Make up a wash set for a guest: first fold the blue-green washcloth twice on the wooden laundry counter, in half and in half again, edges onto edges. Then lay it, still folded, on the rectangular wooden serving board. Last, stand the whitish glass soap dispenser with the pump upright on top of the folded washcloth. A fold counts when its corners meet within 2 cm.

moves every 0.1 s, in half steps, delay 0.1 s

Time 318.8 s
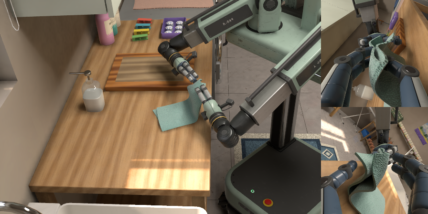C538 R518737581548512413463413467064t500459645i512540646m488540647e513718634 L520735565470488595524595520003t500513646i512493648m488492647e559731518

hold
hold
hold
R503502498t500512500i500488500m500488500
R503504498499500503500
Rt500512500i500488500m500488500
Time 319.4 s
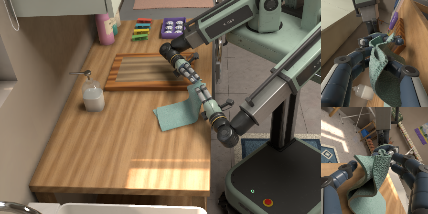C538 R519738580547512413463413467053t500465646i512534647m488535647e514718634 L520735565470488595524595520003t500513646i512493648m488492647e559731518

R503504498t500503500i500498500m500497500
Rt500506499i500495500m500495499
Rt500502500i500499500m500498500
Rt500505499i500496499m500495499
Rt500501500i500499500m500498500
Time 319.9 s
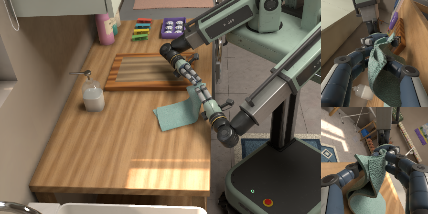C538 R519738580547512413463413468035t500474645i512526646m488527647e514718634 L520735565470488595524595520003t500513646i512493648m488492647e559731518

Rt500504499i500496499m500496499
Rt500507498i500494499m500494498
Rt500505499i500495499m500495499
Rt500502500i500498500
Rm500498500
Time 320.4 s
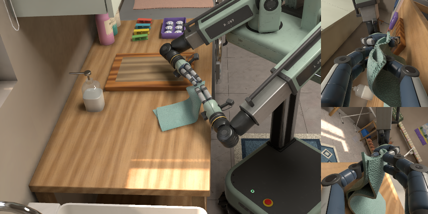C538 R519738580547512413463413468025t500480644i512521646m488523646e514718634 L520735565470488595524595520003t500513646i512493648m488492647e559731518

Rt500499501
Rt500498501
Ri500500501
Rm500499500
hold
R503500501498500508500
R503500501496498521500
R504498502493496532500
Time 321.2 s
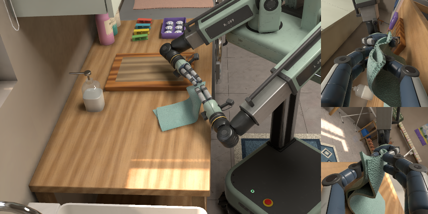C538 R519738580547513413467411469027t500479645i512522647m488524646e514718634 L520735565470488595524595520003t500513646i512493648m488492647e559731518

R505498501492494539500
R506498499492492542500
R506500499491492544500m500499500 L502500499
R504500500493492536500
R504500500495496524500
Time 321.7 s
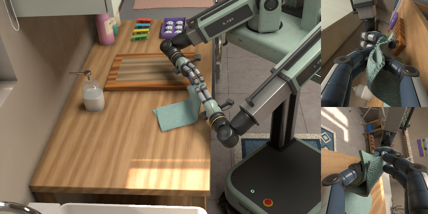C538 R519738580546522414496404473027t500479645i512522647m488523646e515713633 L520735565470488595524595520003t500513646i512493648m488492647e559731518

hold
hold
hold
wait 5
R503502498504502491500t500502500i500497499m500497500
R502502496505502481500t500506498i500494498m500495499
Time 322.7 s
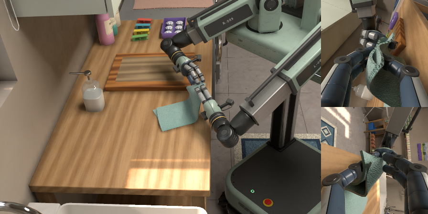C538 R519738580546523414499404474026t500479645i512522647m488522646e516713633 L520735565470488595524595520003t500513646i512493648m488492647e559731518

R501502497507504475500t500508498i500493498m500493499
R501502497506504474500t500507498i500493498m500494498
R501502497504504479500i500494499m500495499
R501502497503504485500t500503499i500495499m500495499
R502502499502502492500i500495499
